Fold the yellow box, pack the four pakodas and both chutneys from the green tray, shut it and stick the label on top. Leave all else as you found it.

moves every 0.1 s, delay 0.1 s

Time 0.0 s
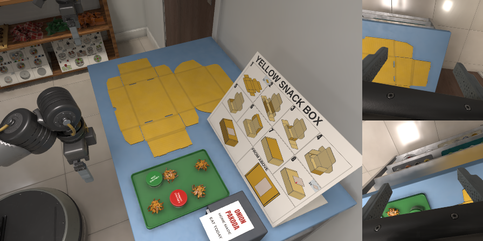C550 R434655341500600500471500596110e370619301 L404631461500600500471500596110e350549482

hold
B500500503
B500500511
B500500523
L499500501 B500500534
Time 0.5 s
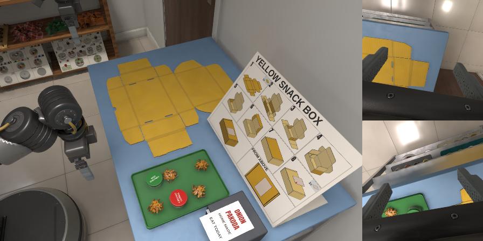C550 R434656344500600500469500595110e371619302 L401631463500600500469500595110e348549483

R499499502 L498500502 B501500545
B501500555
B501500563
R500500501 L499500500 B500500570
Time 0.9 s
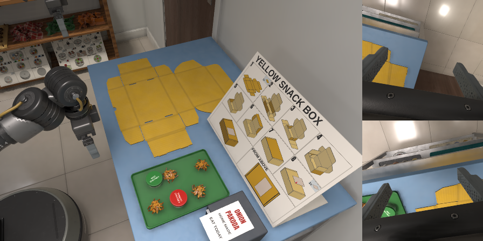C550 R432655362500600500457500590110e375619311 L383631475500600500457500590110e330549488

B500500577
L498500500 B500500579
B501500583
L499500500 B501500583
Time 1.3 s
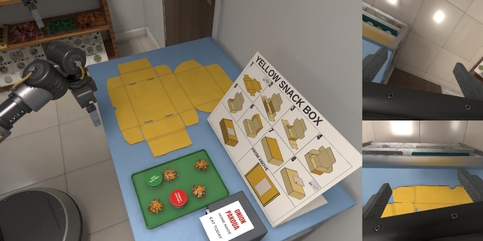C550 R422655394500600500436500577110e379619331 L346631491500600500436500576110e288549490

B501500583
B501500580
L500499499 B501500576
B500500570
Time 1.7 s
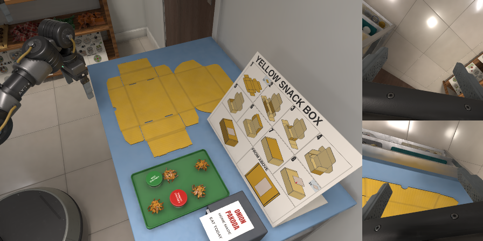C550 R408655417500600500421500562110e379619345 L314631497500600500421500562110e261549485

R500500499 B500500564
B500500554
B501500545
R502500499 L502500500 B501500535
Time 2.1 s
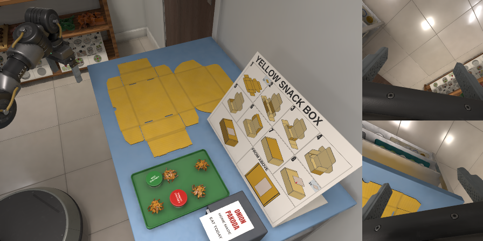C550 R392655434500600500412500547110e376619359 L285631496500600500412500547110e235549475

L502500500 B500500523
L503500500 B500500512
R501500499 B502500499
B508500487
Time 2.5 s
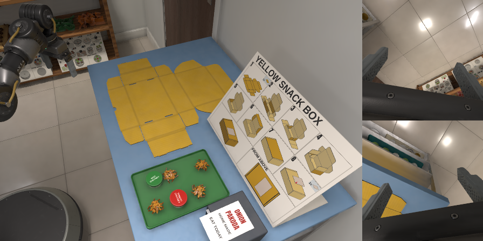C550 R387655439500600500409500542110e374619365 L277631495500600500409500542110e225549470

B514500473
R503502501 L503501502 B522499461
R503502501 L504501503 B528499449
B534498440
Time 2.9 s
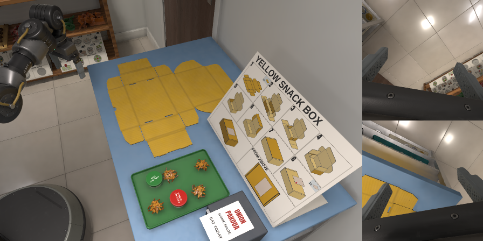C550 R398655437501600500413500550110e378619364 L293631503501600500413500549110e236549479

L503500500 B538498433
R502501499 B542497427
B545497422
R501500499 B546497418
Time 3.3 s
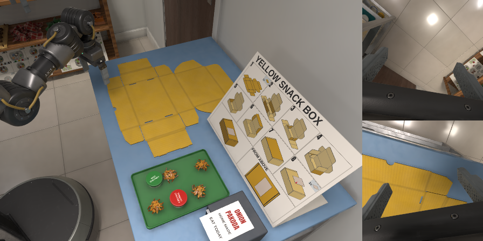C550 R424655430500600500425500566110e390619363 L335631516500600500425500566110e272549502

L502500500 B546497420
B546496419
B543497423
B539497431
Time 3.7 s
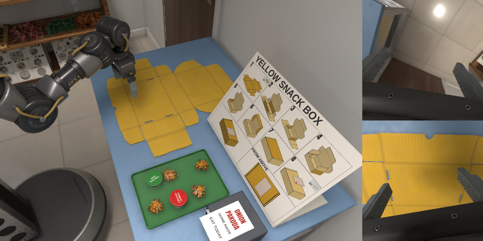C550 R453656416500600500442500582110e404619358 L387631520500600500442500582110e322549521

B535498439
B531498447
R498499500 L497499500 B525499458
B519499468
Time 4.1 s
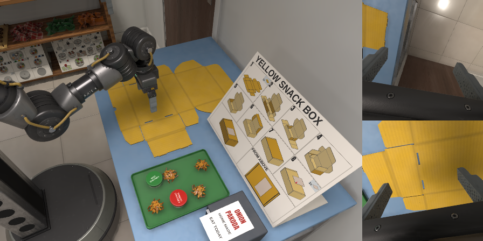C550 R472656401500600500457500590110e413619352 L424631515500600500457500590110e363549528

B511499482
R498498501 L497499500
R497498501 L496499501
L496499501
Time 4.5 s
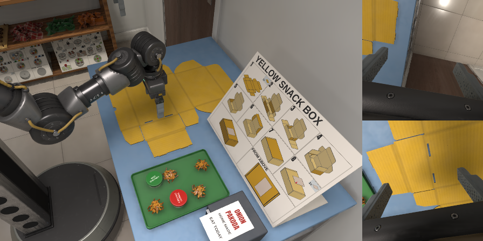C550 R477656397500600500461500592110e417619350 L433631513500600500461500592110e378549528

hold
hold
R521499503504489486460 L513502493501518500460e511487496 B500500500
R538495507507477472460 L522503486502536499460e525478490
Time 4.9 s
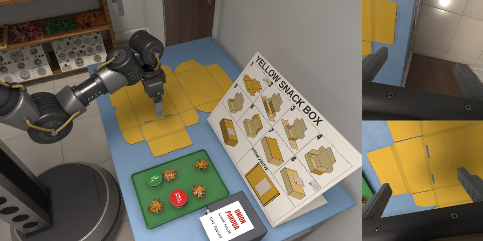C550 R476656397501600500460500592110e417619350 L433631513500600500462500592110e377549528

R541494508504467469460 L528502482502546498460e530480486
R534496506497462474500 L528502481502547498460e526489485
R528498506491459478460 L529505482503547497460e523496485
R524499506488457479460 L529508483504548497460e522498484
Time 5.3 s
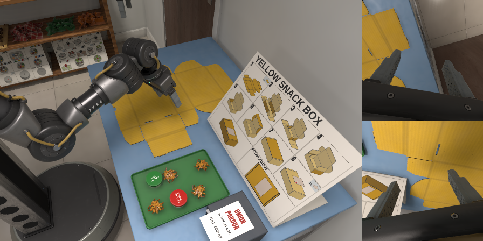C550 R491654400535593511427520566074e421620339 L443632506503600502522498598068e387542524

R522499506486457481460 L528510484506547496460e522500484
R521499505485457482460 L528510484507546495460e519500485
R519500504482458483462 L527510483508546494467
R518502504478459484500 L528511482509547494500
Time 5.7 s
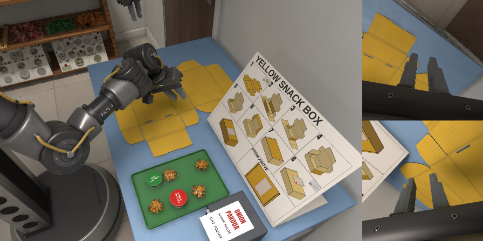C550 R500653403550584519413549511016e433616327 L455636500510599506575488565011e395542518

R517503504476460484500 L528514483512546495500
R517503504475461485500 L529518485514545494500
R517503503475461485500 L529519485516544493500e518504481
R517503504475461485500 L528518485517544493500
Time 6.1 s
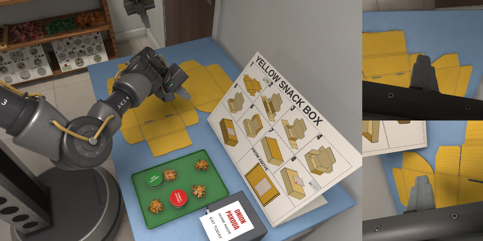C550 R506655405557579521437559450000e449604321 L466642494523597512597476506000e402544511

R516504504474461487500 L528517484519543493500
R516505503472462488500 L527520484522542494500
R516506504471462489500 L529523484525540493500e515520475
R516506504471463489500 L530523484526538493500e509529478
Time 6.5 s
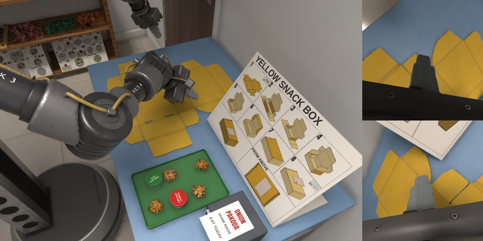C550 R513656406560576524485540410000e461591322 L477650488539590519580477445000e409546503

R517506504472463489500 L529523484527538493500e505534480
R516505504473465490500 L527521484526536493500e501532484
R511503502482477493500 L517513491518524495500e499521491
L507505496e498511497
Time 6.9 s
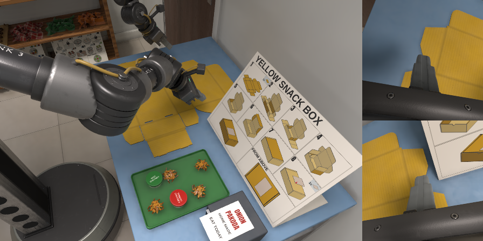C550 R520659408560576525535503406000e468581329 L488658481557578524542498409000e412558495

hold
hold
hold
hold
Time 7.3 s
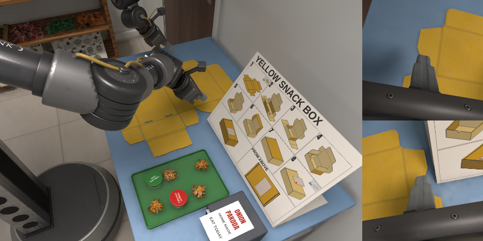C550 R520659408560576525538500407000e469579331 L489659481559577525538500408000e412560494

R500519499499500502500 L501519499499500501500e496519495
R500537499498500504500 L501537499498500504500e497533484
R498549500498500506500 L500549497498500506500
R498544503498500506500 L502543497498500506500
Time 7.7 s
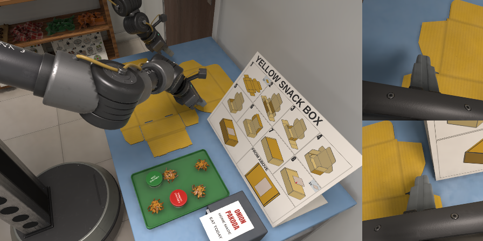C550 R520670408556579523538500407000e466584336 L490670481556580523538500408000e411570488

R496537505497500507500 L501537493497500507500
R494527508497500508500 L502527489497500508500
R491514514497500508500 L503515483497500508500
R487507515497500508500 L501507479497500508500
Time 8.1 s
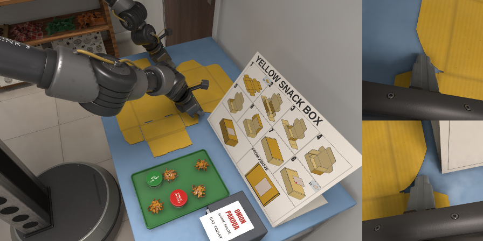C550 R519681410549585520538500407000e461587346 L491681478549585520538500408000e412578478

R502502499500500500514 L499499503501500498500
R502502500500500500505
hold
hold
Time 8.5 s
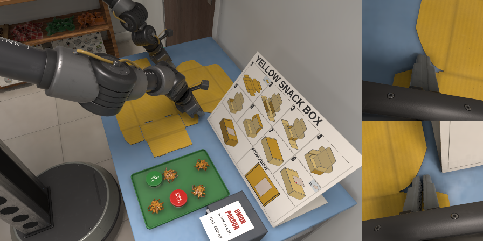C550 R519681409550584520538500408000e461587347 L490681478549585521539501408000e412579477

hold
R497500504499500502500 L501500494499500502500
R495499508499500504500 L502500490498500504500
R492500513498500505500 L501501487498500505500
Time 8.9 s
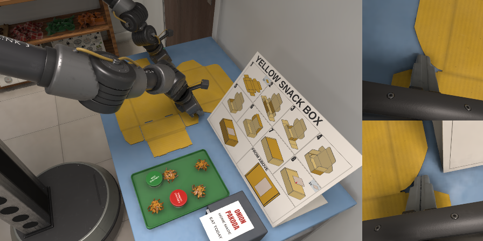C550 R518681410548585520538500407000e461587348 L491681477548586520538500408000e413579476

R491500510498500505500 L497501489498500504500
R481500503 L486500486
R472499491 L474499486
R465500483 L465499484500500501500
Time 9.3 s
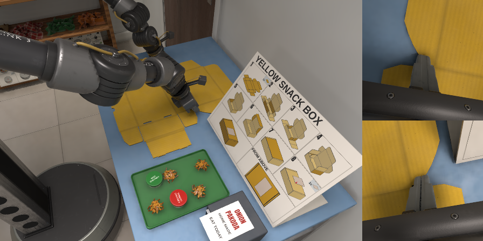C550 R513681413543588518538500408000e460587352 L488681472544588518538500408000e414578474

R465500482 L463499483
R464501483 L463499484
R464500484 L464500487
R463500485 L464500486e492498516
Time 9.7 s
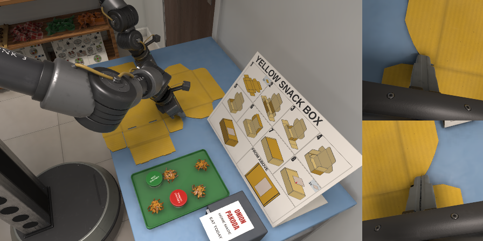C550 R499681406544588518538500408000e462589337 L474681466543588518538500408000e410576485

R463501485 L464501485e493500512
R466501486 L467500485e493501510
R470501487 L470501488e493503508
R474501489 L474501489
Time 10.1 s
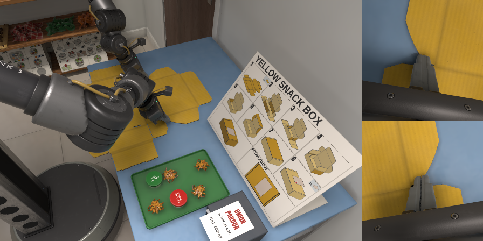C550 R484681400544588518538500408000e460593326 L459681459543588518538500408000e406576491

R477499492 L477499491
R488483494 L486484497
R499469497 L496470502
R505472499 L502473503
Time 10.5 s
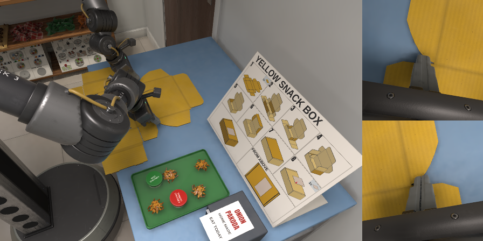C550 R478677397544588518538500408000e460594322 L453677457543588518538500408000e405576493

hold
hold
hold
R500500500 L500500500
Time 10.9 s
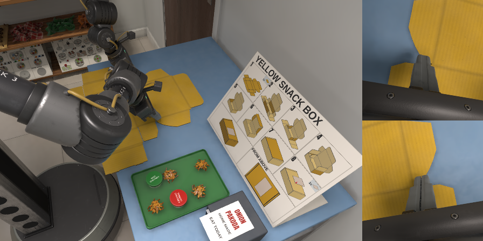C550 R479672397543588518538500408000e461592321 L453673458543588518538500408000e405573496

hold
hold
Re501503501 L500499500e501500501
R500499500 Le501502502
R500499500e501507501 Le501503503
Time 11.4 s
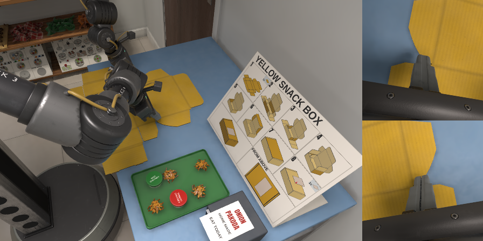C550 R479672397544588518538500408000e461592321 L453672458543588518538500408000e405573496

Re501508501 Le501503503
Re501511501 Le502504503
Re501512501 Le502505504
Re501513502 Le501506504
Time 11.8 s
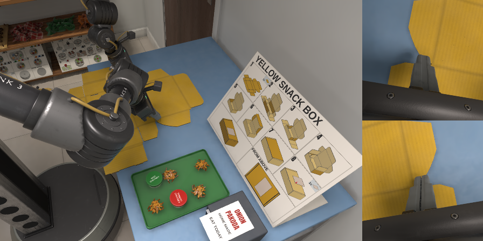C550 R479672397544588518538500408000e462597321 L453672458543588518538500408000e406575497

Re501514503 Le501507504
Re502515504 Le502507504
Re502516505 Le503507504
Re503517507 Le503508503
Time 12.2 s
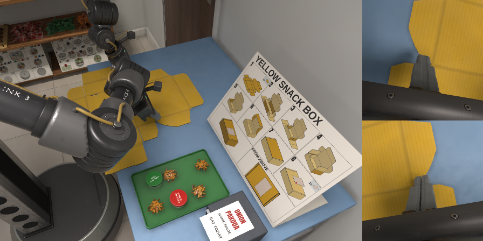C550 R479672397544588518538500408000e462601321 L453672458543588518538500408000e406577498

Re504517509 Le503509502
Re505516511
R500499501e505507509 Le502505502
Re515495512 Le503505502
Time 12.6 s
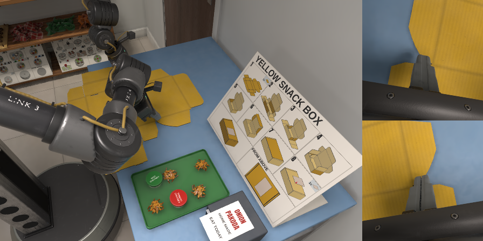C550 R479672397544588518538500408000e463607323 L453672458543588518538500408000e407580499

Re524486515 Le504509502
Re526479516 Le505507502
Re522480515 Le504507501
Re518483513 Le504506501
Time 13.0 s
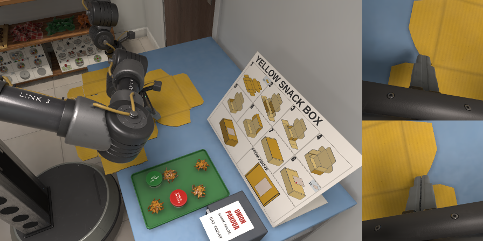C550 R479672397544588519538501408000e470603328 L453672458543588518538500408000e409583500

Re514485512 Le504506501
R500500499e512488510 Le504505500
Re510490510 Le504505500
Re508491509 Le504505500
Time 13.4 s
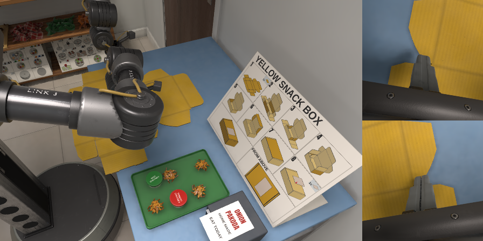C550 R479672397544588519538501408000e476597333 L453672458543588518538500408000e410585500

Re507492509 Le503505500
Re506494507 Le503505500
Re505495507 Le503505500
Re504496506 Le502504500
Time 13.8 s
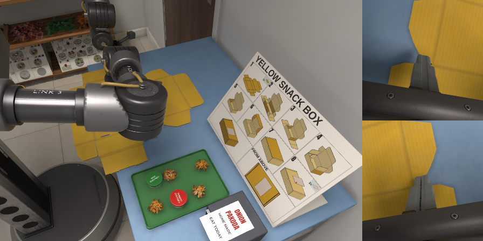C550 R479672397544588518538500408000e480594336 L453672458543588518538500408000e412588500

Re503497505 Le501504500
R500500500e502497503 Le501503500
Re501498503 Le501503500
Re501498502 Le501503501
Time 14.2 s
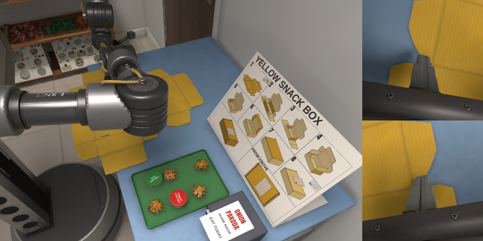C550 R479672397544588518538500408000e480592338 L453672458543588518538500408000e412589500

R500501500e501499502 Le500503500
L500501500
Re500500501 Le501501500
hold
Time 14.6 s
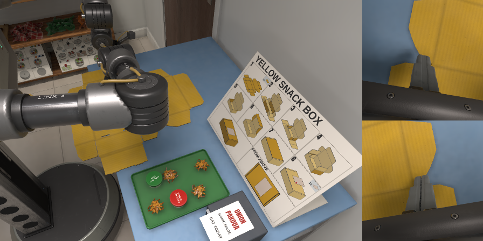C550 R479672397544588518538500408000e481592338 L453672458543588518538500408000e412590500

hold
hold
hold
hold
B496500500
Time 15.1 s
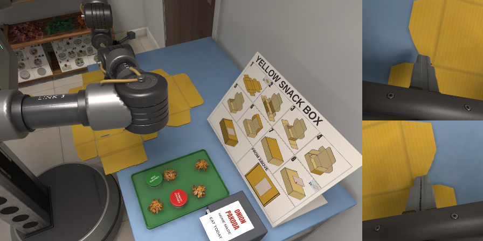C550 R479672397544588518538500408000e481592338 L453672458543588518538500408000e413590500

B484500499
B468500498
B454500497
B446500497
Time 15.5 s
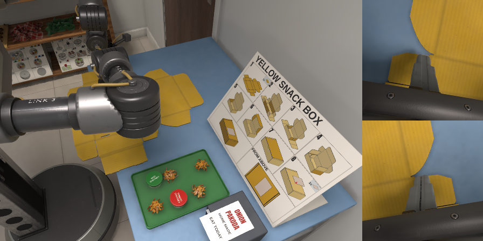C550 R472673394543589518538500407000e475592335 L446673455543589518538500408000e407590498

B441500496
B443500496
B451500496
B463500498
